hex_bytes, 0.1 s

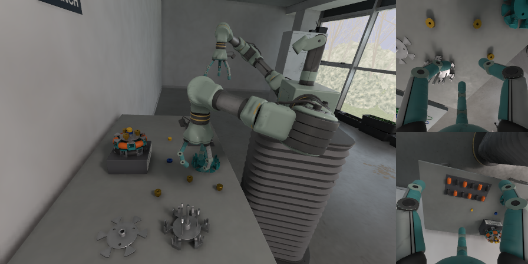R 131 149 1188, 0 100 0, -20 0 -98, 142, tips 0 -82 147, 71 41 147, -71 41 147. L 20 354 537, 0 100 0, 35 0 94, 58, tips 0 44 147, 29 -17 147, -29 -17 147. Base. Camera 513, 3 41 91, 100 -7 0

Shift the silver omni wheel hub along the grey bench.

8008008008008008000008008008008008008008008008007BE6D08657F5800827B0A8007CF800800800800800800800800800800
